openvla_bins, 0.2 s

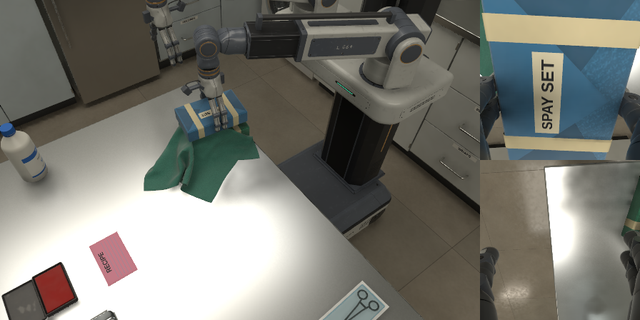R -231 -344 1240, 1 64 77, 57 63 -53, 126, tips 0 -75 146, 12 74 147, -12 74 147. L -83 -142 1207, 1 64 77, -44 -69 58, 109, tips 0 64 147, 12 -62 147, -12 -62 147. Camera 1810, 0 -64 -77

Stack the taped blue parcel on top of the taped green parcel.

128 128 128 128 128 128 255 128 128 128 128 128 128 128 128 128 129 124 123 128 128 128 189 128 129 127 128 128 128 128 128 128
